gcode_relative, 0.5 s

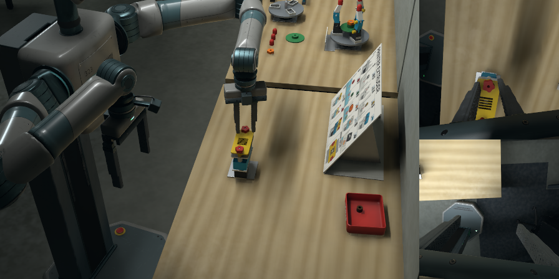R 396 -300 363, 0 0 -100, 0 -100 0, 128. L 507 203 140, 0 0 -100, 88 47 0, 39. Base. Camera 1057 -1227 1333, -34 70 -63, 92 40 -5

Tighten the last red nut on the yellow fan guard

T2 G91 G1 X-0.3 Y-0.2 Z0.1 A0.0 B-0.4 C44.4 S39.4
